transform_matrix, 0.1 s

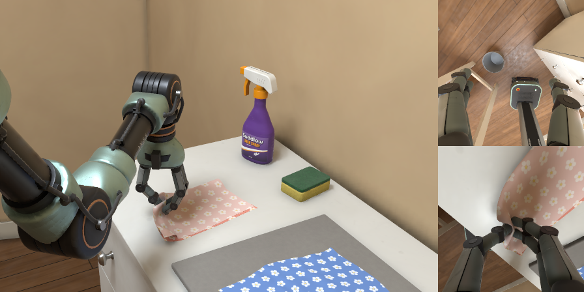R 539 -277 899, -1 -2 -100, 17 -98 2, 0, tips 0 -7 143, 12 7 145, -12 7 145. L 657 237 952, 0 0 -100, 0 -100 0, 126, tips 0 75 145, 12 -74 147, -12 -74 147. Camera -279 -621 1477, 86 24 -45, 28 -96 2
right matrix: 0.985 0.175 -0.006 0.539 0.174 -0.984 -0.023 -0.277 -0.010 0.021 -1.000 0.899; gripper: 0.000; thumb: 0.000 -0.007 0.143; index: 0.012 0.007 0.145; middle: -0.012 0.007 0.145
left matrix: 1.000 0.001 -0.002 0.657 0.001 -1.000 0.001 0.237 -0.002 -0.001 -1.000 0.952; gripper: 0.126; thumb: 0.000 0.075 0.145; index: 0.012 -0.074 0.147; middle: -0.012 -0.074 0.147

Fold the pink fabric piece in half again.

right matrix: 0.984 0.179 -0.004 0.539 0.179 -0.984 -0.019 -0.277 -0.008 0.018 -1.000 0.899; thumb: 0.000 -0.006 0.143; index: 0.012 0.006 0.144; middle: -0.012 0.005 0.145
left matrix: 1.000 0.001 -0.001 0.657 0.001 -1.000 0.001 0.238 -0.001 -0.001 -1.000 0.952
